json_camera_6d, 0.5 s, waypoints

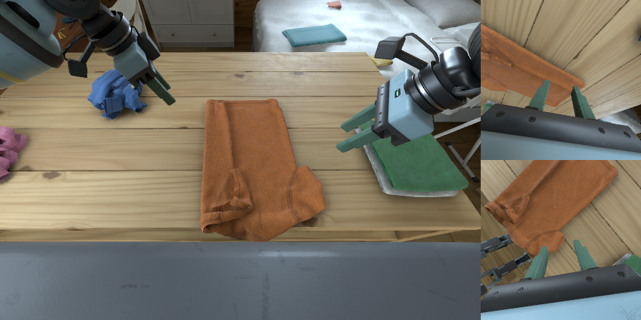R 214 -49 364, -37 35 86, 43 -76 49, 49. L -173 -159 424, 30 39 87, -41 -78 48, 43. Base. Head 0 58. Camera 1266, 0 -53 -85
{"right": {"position": [0.214, -0.049, 0.364], "rotation": [-0.824, -0.552, -0.132, 0.429, -0.758, 0.492], "gripper": 0.049}, "left": {"position": [-0.173, -0.159, 0.424], "rotation": [-0.863, 0.499, 0.073, -0.408, -0.776, 0.481], "gripper": 0.043}, "base": [0.000, 0.000, 0.000], "head": [0.001, 1.012]}

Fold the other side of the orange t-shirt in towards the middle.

{"right": {"position": [0.257, -0.083, 0.376], "rotation": [-0.806, -0.588, -0.072, 0.497, -0.736, 0.459], "gripper": 0.049}, "left": {"position": [-0.220, -0.116, 0.395], "rotation": [-0.883, 0.457, 0.113, -0.347, -0.794, 0.499], "gripper": 0.046}, "base": [0.000, 0.000, 0.000], "head": [0.001, 1.010]}
